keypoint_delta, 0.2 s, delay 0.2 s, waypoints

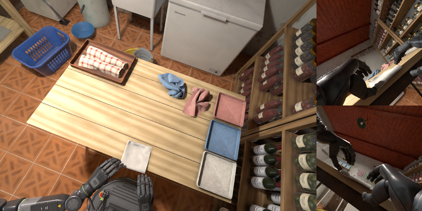R -8 857 -53, -12 31 94, -4 -95 30, 40, tips 15 19 124, 21 74 125, 4 74 125, -13 75 122, -27 77 109. L -119 827 5, 63 51 59, -38 86 -34, 41, tips 15 -19 125, 21 -74 125, 4 -74 125, -13 -74 121, -27 -77 109. Base. Camera 858, 9 92 38, 100 -9 0

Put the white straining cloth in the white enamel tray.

R500500500500500500501500501t500500500l500500500 L487546478525465519511447505t500500500l500500500
